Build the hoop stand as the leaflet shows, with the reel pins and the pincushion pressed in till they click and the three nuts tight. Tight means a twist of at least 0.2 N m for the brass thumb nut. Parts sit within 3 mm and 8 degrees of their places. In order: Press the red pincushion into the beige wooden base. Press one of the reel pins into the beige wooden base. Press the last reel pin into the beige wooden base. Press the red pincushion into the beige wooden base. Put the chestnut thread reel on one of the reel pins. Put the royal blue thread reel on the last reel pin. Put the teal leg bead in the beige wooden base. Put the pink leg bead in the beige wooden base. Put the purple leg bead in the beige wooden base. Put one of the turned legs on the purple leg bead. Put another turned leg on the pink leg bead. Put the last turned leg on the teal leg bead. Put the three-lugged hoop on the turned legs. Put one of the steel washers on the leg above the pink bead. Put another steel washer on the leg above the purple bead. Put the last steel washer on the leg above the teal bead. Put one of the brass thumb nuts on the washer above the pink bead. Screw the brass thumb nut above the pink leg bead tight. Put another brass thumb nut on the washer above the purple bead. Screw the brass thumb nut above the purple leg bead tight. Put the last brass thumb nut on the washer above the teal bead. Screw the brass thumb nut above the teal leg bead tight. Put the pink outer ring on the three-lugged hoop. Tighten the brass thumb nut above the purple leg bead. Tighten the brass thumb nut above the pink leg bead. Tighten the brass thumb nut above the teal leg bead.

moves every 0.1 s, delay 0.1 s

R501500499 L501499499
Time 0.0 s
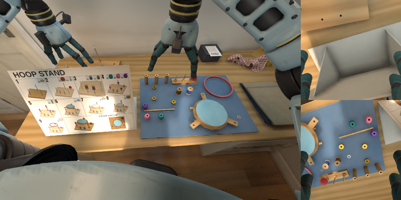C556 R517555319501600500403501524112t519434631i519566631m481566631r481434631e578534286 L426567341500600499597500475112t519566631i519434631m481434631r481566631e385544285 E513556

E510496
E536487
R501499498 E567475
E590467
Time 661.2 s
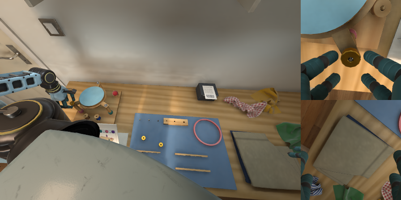C557 R635604250500600500449500586112t519434631i519566631m481566631r481434631e614546176 L379641336491600499503499400029t519523631i519477631m481477631r481522631e382543274 E529557

Lt500501500i500500499m500505500r500495500
Lt500495498i500509497m500506498r500494498
Lt500486494i500523491m500519492r500481492
Lt500478490i500534483m500528484r500472484
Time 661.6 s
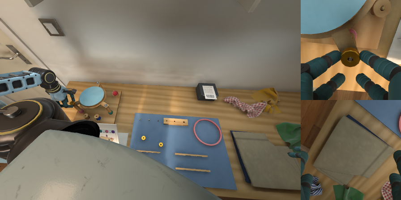C557 R635604250500600500449500586112t519434631i519566631m481566631r481434631e614546176 L379641336491600499503499400022t519519631i519480631m481485631r481514631e382543274 E529557

Lt500476489i500536480m500526484r500474484
Lr500479486
Lm500521487
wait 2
L500499500500506500500
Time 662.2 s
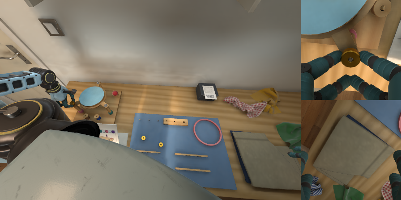C557 R635604250500600500449500586112t519434631i519566631m481566631r481434631e614546176 L379641336491600499503499400019t519517631i519482631m481495627r481505627e382543274 E529557

L500499501500511500500
L500499501
L500499500500505500500
Li500531482r500482489
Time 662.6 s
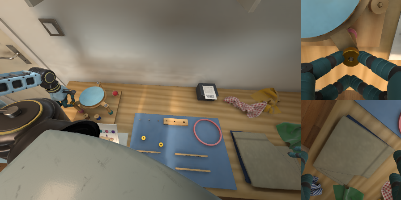C557 R635604250500600500449500586112t519434631i519566631m481566631r481434631e614546176 L379641337491600500493499400011t519514630i519486630m481495627r481502625e382543274 E529557

Li500530483m500520488r500484490
Li500530484m500519488r500485492
Lt500482492i500528485m500518489r500487493
Lt500491497i500514494m500509495r500494497
Lt500501500i500499500m500498500r500503501
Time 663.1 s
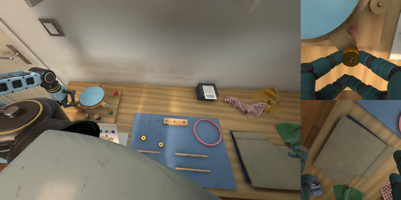C557 R635604250500600500449500586112t519434631i519566631m481566631r481434631e614546176 L379640337490600500492499400012t519514630i519486630m481494628r481500624e382543274 E529557

Lt500505500i500496500m500493500r500509502
Lt500510500i500491500m500487501r500517504
Lt500510501i500490500m500487502r500517504
Lt500505501i500494501m500490502r500514504
